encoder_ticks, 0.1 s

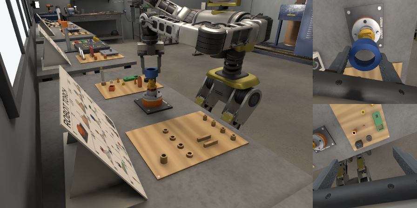R joints 135 60 -102 103 -62 112 -124, 367 -292 1141, 0 0 -100, -17 -99 0, 110. L joints 88 15 -80 92 89 -100 147, 427 11 956, 0 0 -100, -94 34 0, 57. Torso joints 367. Base. Camera 814 836 1236, -40 -81 -44, -89 45 -2
3581,2728,891,3216,1347,3317,634,110,3054,2223,1139,3096,3060,912,3716,57,367,0,0,2048

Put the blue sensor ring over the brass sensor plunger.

3581,2728,892,3216,1347,3317,635,110,3040,2205,1131,3099,3047,922,3793,47,368,0,0,2048
